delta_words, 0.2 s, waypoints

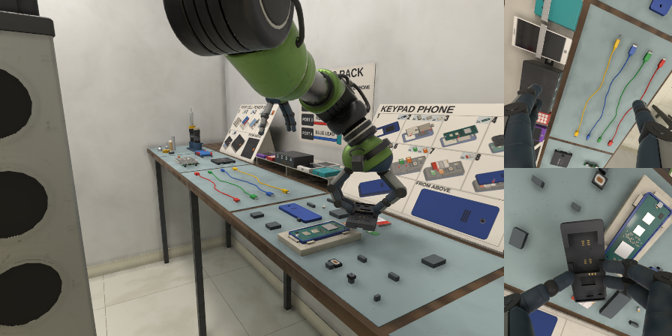R 218 221 582, 0 100 1, -90 0 44, 36, tips 0 -26 129, 12 27 131, -12 27 131. L 83 93 1048, 0 100 0, -74 0 -68, 126, tips 0 75 145, 12 -74 147, -12 -74 147. Base. Camera 280, 0 21 98, 100 2 0

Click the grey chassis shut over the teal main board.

R left 18 down 1 away 1 cw 9 tipleft 1 close 15t500504499i500495499m500497499 L right 0 B500500500
